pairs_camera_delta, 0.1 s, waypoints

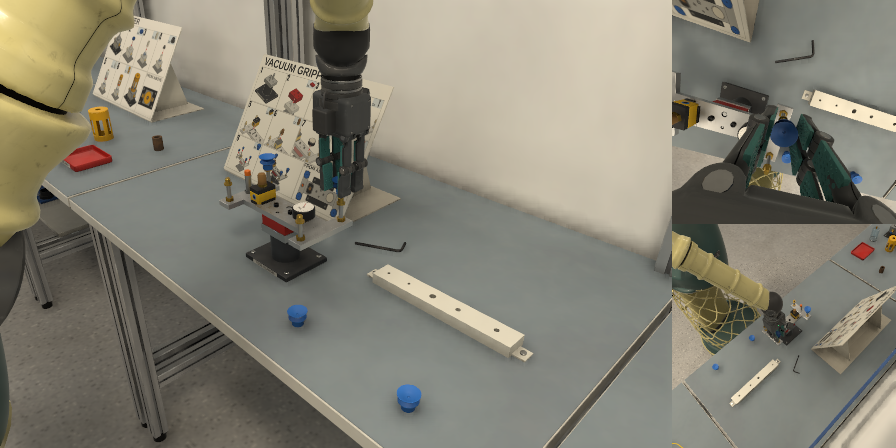R 9 -74 945, 1 88 48, 70 34 -62, 28. Camera 576, -1 -87 -48

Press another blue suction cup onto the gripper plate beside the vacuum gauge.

position x=+0 y=+2 z=+1 rotation rx=+0.1 ry=-0.5 rz=-0.2 grip=-28
